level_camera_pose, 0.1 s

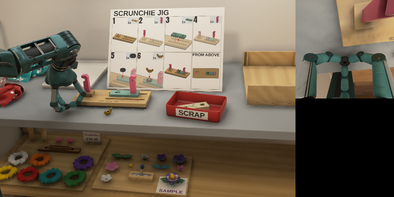R -302 526 1062, 0 100 0, 66 1 -75, 23, tips 0 -20 136, 17 10 135, -17 10 136. Camera 541, -3 43 90, 100 6 0
R425632515500600500566501425023t500500500i500500500m500500500

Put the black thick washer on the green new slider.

R425630515500600500566501425008t500502499i497498498m504498498
